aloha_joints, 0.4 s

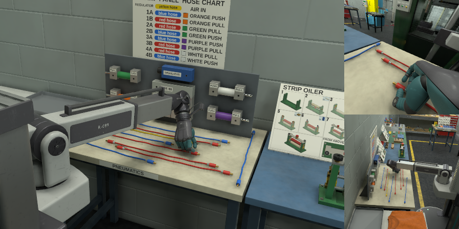R joints 9 85 189 -34 -108 160, 637 -220 16, 16 -38 -91, -96 -28 -5, 6, tips 18 30 104, 18 65 105, 6 36 87, -9 31 78, -18 32 70. Torso joints 574. Base. Camera -561 -793 719, 80 46 -38, 51 -86 4
[0.150, 1.485, 0.189, -0.599, -1.887, 2.785, 0.06, 0.018, 0.030, 0.104, 0.018, 0.065, 0.105, 0.006, 0.036, 0.087, -0.009, 0.031, 0.078, -0.018, 0.032, 0.070, 0.574, 0.000, 0.000, 0.000]

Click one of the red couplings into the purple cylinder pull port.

[0.151, 1.458, 0.182, -0.591, -1.864, 2.817, 0.07, 0.018, 0.030, 0.104, 0.018, 0.065, 0.105, 0.006, 0.036, 0.087, -0.009, 0.031, 0.078, -0.018, 0.032, 0.070, 0.574, 0.000, 0.000, 0.000]
